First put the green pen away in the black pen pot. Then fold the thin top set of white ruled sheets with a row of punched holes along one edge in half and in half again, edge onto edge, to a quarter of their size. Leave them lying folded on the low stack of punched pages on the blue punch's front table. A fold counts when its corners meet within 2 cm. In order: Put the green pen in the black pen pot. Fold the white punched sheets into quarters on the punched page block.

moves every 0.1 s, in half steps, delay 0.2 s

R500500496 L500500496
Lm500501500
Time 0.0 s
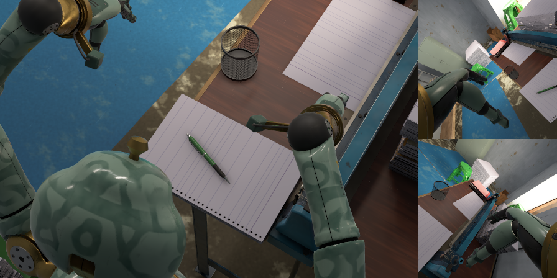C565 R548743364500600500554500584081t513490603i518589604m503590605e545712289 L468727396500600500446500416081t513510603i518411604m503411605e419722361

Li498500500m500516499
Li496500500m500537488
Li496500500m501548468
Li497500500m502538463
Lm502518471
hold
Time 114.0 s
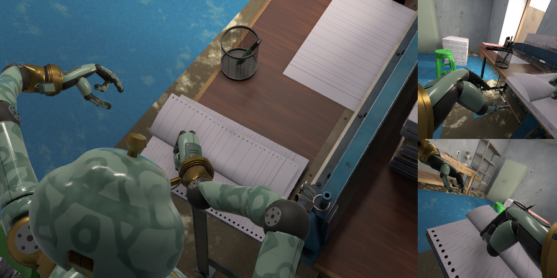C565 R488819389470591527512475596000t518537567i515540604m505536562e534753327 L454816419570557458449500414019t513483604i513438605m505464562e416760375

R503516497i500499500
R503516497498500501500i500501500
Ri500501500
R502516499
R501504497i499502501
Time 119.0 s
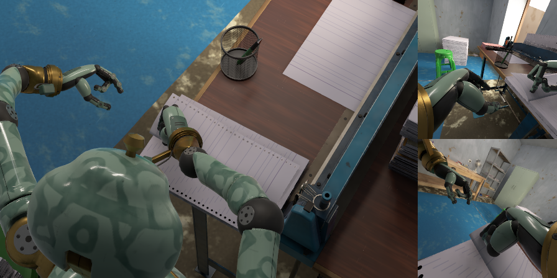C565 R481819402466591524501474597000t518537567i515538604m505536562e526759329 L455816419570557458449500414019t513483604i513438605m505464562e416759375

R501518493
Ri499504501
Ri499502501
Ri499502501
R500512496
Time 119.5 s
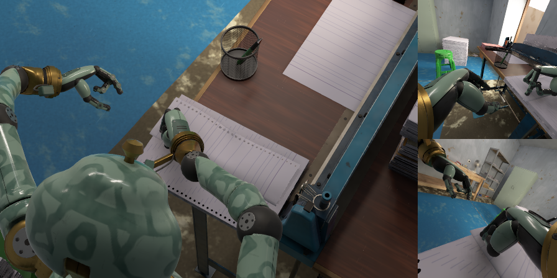C565 R481821402465590525501473596000t518537567i515539604m505536562e526762329 L454816418570557458449500414019t513483604i513438605m505464562e416760375

R502494495
R507476490499504498500
R523470479499510498500i500502500
R535482465500514500500
R527506468501512502500i500501500
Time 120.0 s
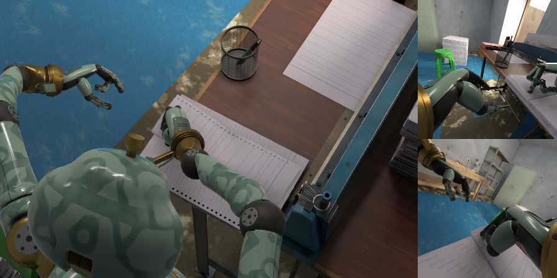C565 R484817401467591525504475597000t518537567i514540605m505536562e529757329 L455817419570557458449499414019t513483604i513438605m505464562e416760375

R514528483500506500500
R506532493
R503526497i500502501
R500518496i500502501
R500518496i499502501
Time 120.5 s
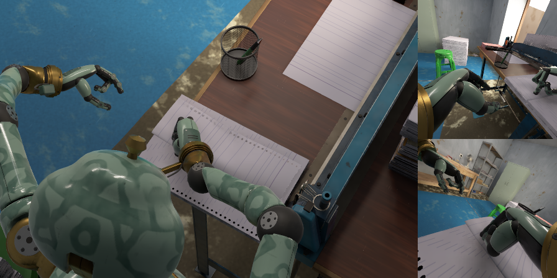C565 R488821397468591528510474596000t518537567i515539604m505536562e533760328 L455816418570557458449500414019t513483604i513438605m505464562e416760375

hold
R500516500
R499506498
R503490497
R516474486500506500500
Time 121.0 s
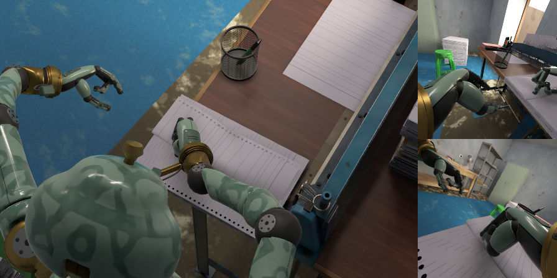C565 R488820397468591528510474596000t518537567i514540604m505536562e533760328 L455816418570557458449500414019t513483604i513438605m505464562e416760375

R525466473500512500500
R526488469500512500500
R522518475500508500500
R511532486500504500500
R505530496
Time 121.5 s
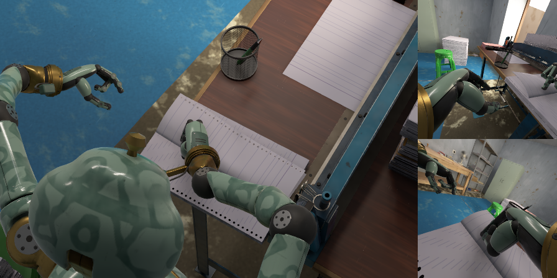C565 R493818393470591530518474595000t518537567i514540605m505536562e539756326 L455816418570557458449500414019t513483604i513438605m505464562e416759374

R501522497
R500518496i500501500
hold
Ri500501500
R502512499
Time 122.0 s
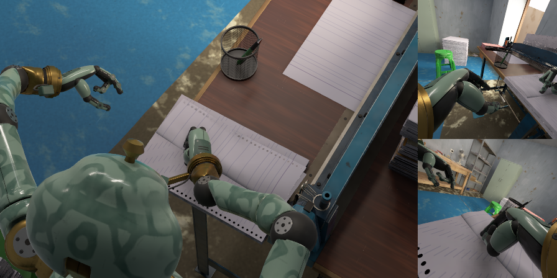C565 R494821393471590531518473595000t518537567i515540604m505536562e539759326 L454816418570557458449500414019t513483604i513438605m505464562e416760375

R501504497e500504500
R507482490497504499500e504486498
R515464485500508500500i499502501e506462495
R524476476502510499500e516474491
R530502469500512500500e518500492
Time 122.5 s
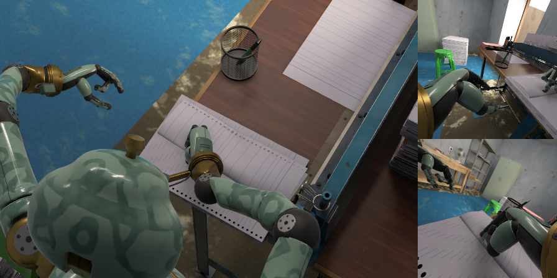C565 R496817392472591531521475594000t518537567i515539604m505536562e540755325 L455817419570557458449499414019t513483604i513438605m505464562e416760375

R521522478500510500500
R509532490
R501528497i500499500
R499518498
R499518498
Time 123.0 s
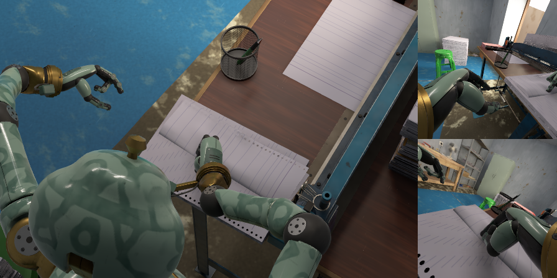C565 R500821388474591534527473593000t518537567i514540605m505536562e543758324 L455816418570557458449500414019t513483604i513438605m505464562e416760375

hold
hold
R499512498
R498492496i500501500
R503468497
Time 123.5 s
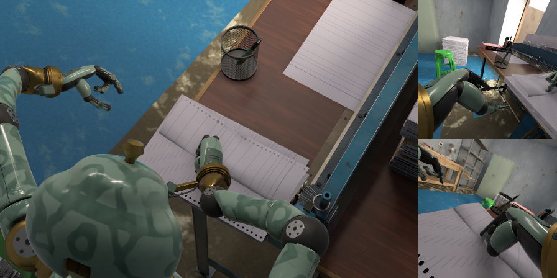C565 R500821389474590534527473592000t518537567i515540604m505536562e543758324 L455816418570557458449500414019t513483604i513438605m505464562e416760375

R523454492500506500500
R542456486500514500500
R551472486500516500500i500501501
R548488490500514500500
R528496494500508500500
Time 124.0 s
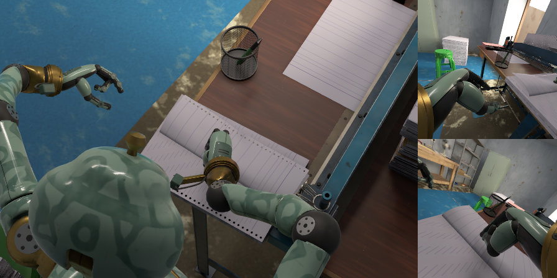C565 R508812387477591535534474590000t518537567i515539604m505536562e547749320 L455816418570557458449500414019t513483604i513438605m505464562e416759375

R509500496500504500500
hold
hold
hold
hold
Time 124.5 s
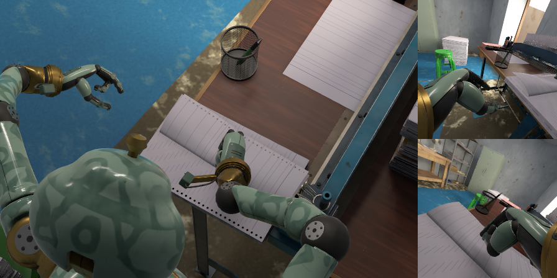C565 R512811387478591536538475589000t518537567i515540604m505536562e549748319 L455816419570557458449500414019t513483604i513438605m505464562e416760375

R501500497
hold
hold
hold
R498500496500498500500 L518492492503502503500
R498500495500496500500 L539486485508504508500
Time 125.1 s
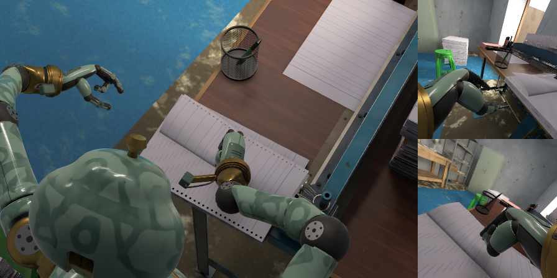C565 R512811387478591536538475589000t518537567i515540604m505536562e549749319 L455816418570557458449500414019t513483604i513438605m505464562e416760375

R495498494502494499500 L565478478513506514500
R491498491502494499500 L584472472515508519500
R491500491500494500500 L590472467517508523500
R490502491500492500500 L587480464519506524500
R485504491500492500500 L574496460519504524500
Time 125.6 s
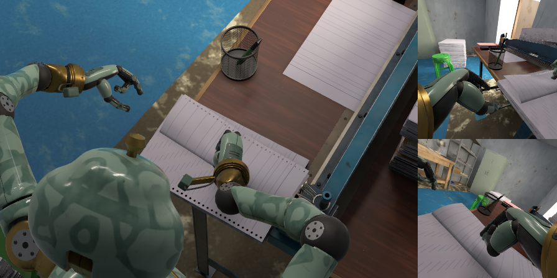C565 R510811386477591535534474590000t518537567i515540604m505536562e549748319 L470812414560569461444502417019t513483604i513438605m505464562e418745374

R481504491500494500500 L559512461516502521500
R486504493 L537526470511500515500
R493504494 L519538483506500508500
R498504496 L507538490
R501504497 L500530496
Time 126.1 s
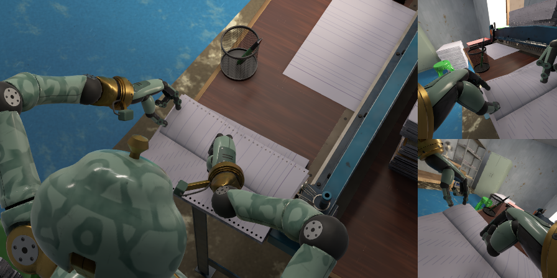C565 R506812385475591534530474592000t518537567i515540604m505536562e548749320 L486815406545584470442502419019t513483604i513438605m505463562e422744375

L500518496
L500510496
R500502496 Lt499501501
L501508497t499500501
Lt499496500i500505499m500500499
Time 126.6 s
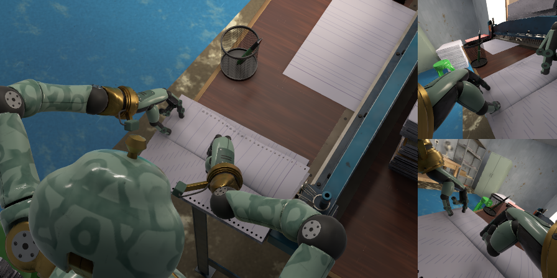C565 R506813385475591534530474592000t518537567i515540604m505536562e548750320 L486820406544585471442503419019t514482604i513437605m505463562e421748375

Lt499493499i501508499m500500497
R502500499 Li500507499
Lt498494499m500500497
R502500499 Lt498496499i500504499m500500497
R503498501 Lt498497500i500502500
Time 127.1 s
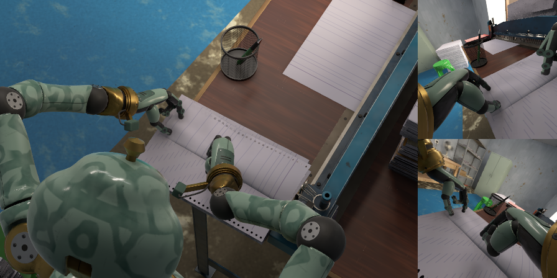C565 R506813385475591534530474592000t518537567i515540604m505536562e548750320 L487820406544585471441503419017t515481604i513440605m505463560e422748376

Lt498498500i500501500
hold
Lt497499500i499500500m500500501
Lm500500502
hold
R491502504500496500500e497510503 Lt498500500m500500502
R477502517500488500500 Li500499500m500500502
R458502529501482502500
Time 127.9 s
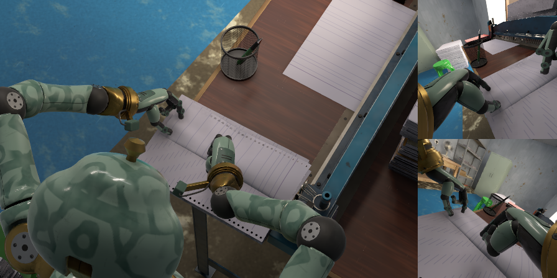C565 R506813385475591534529474592000t518537567i515540604m505536562e547751321 L487820406544585471441503419017t515481604i513440605m505463559e422748376

R441502544501474502500
R441512544500474500500
R457526530502482499500
R476534515503490501500
R493534503 Li499500500
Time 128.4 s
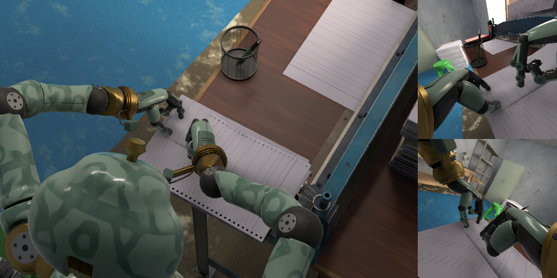C565 R493815395469591528511475596000t518537567i515540604m505536562e536755326 L487820406544585471441503419017t516481604i514440605m505463561e422748376

R501526497
R501518497 Lt497499500
R501518497i499501500
hold
R502518499 Lt498501500
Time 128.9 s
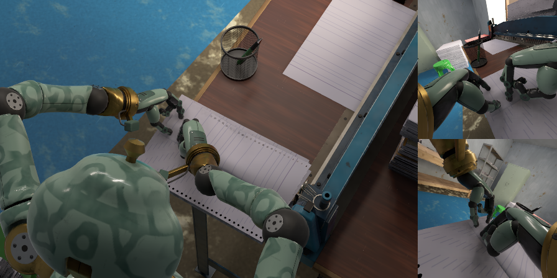C565 R491821396468590528509473596000t518537567i515540604m505536562e535760327 L486820405544585471442503419016t515480604i513439605m505463561e422748376

hold
R502510499
R504494498
R512484492497504499500i500499500
R526480480500510500500 Lt498498500i500501500
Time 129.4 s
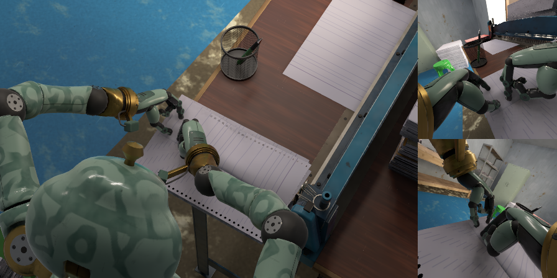C565 R491820396468590528508474596000t518537567i514541604m505536562e535759327 L487820406545585471441503419017t515481604i513440605m505463561e422748376

R529492476500512500500 Lt497497500m500500499
R521514482500508500500
R509526490 Lt497498500
R503524497 Lt497499500
R501518497 Li499500501
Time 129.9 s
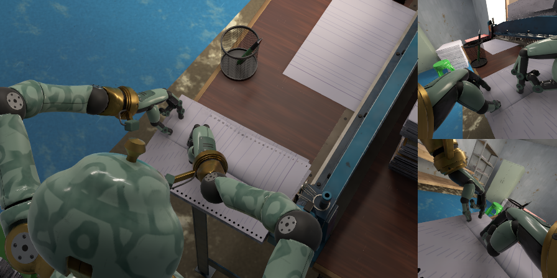C565 R496820393470590530515474595000t518537567i514540605m505536562e540758325 L487820406544585471442503419016t516481604i513440605m505463560e422748376

R501518497i500501500 Lt497500500
Lt497501500m500500501
hold
R502514499i500499500 Lt498500500
R502508499
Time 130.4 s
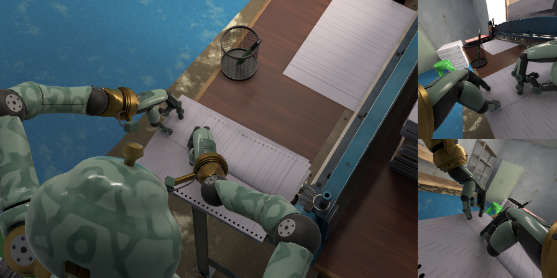C565 R496821393470590531515473595000t518537567i515541605m505536562e540759325 L487820405545585471442503419016t515480604i513440605m505464560e422749376

R506494495498502501500e507496497
R518476486498508501500e516482493
R525478482500510500500 Lm500500501
R524504481500510500500
R518524486
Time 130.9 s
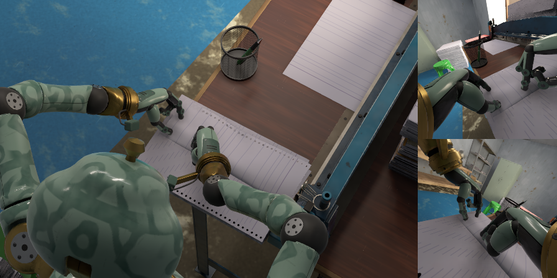C565 R499817391471590531520474594000t518537567i515540605m505536562e543756324 L487820406545585471442503419016t516482604i513441605m505464561e422748376

R508526492500502500500 Lt497499500
R503520497
R501518497i500501500
hold
Ri499501500
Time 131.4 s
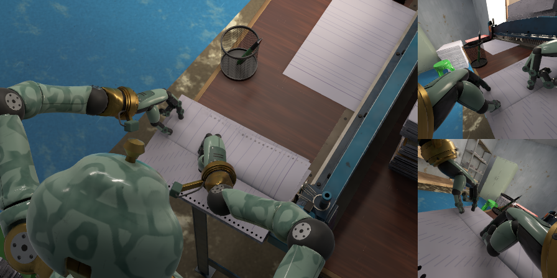C565 R501821389472590533523473593000t518537567i515540604m505536562e545759323 L487820405545585471442503419016t515480604i513440606m505464562e422748376

Ri499501500
R501514497497500499500i499501500
R505502496497502499500
R509482491497504499500
R518476487500506500500
R528490479500510500500
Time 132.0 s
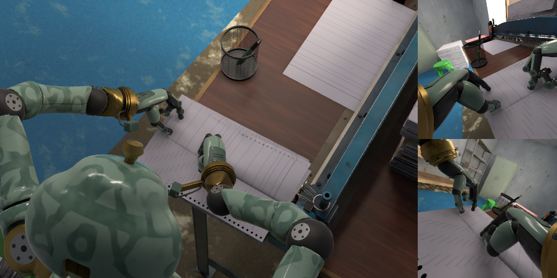C565 R502820389472591532524474594000t518537567i515539604m505536562e545757323 L487820406545584471442503419016t515481605i513441605m505464562e422748376

R523510479500510500500i500501500
R512524488500506500500
R503526497i500501500
R499518498i500501500
R499518498i499503501
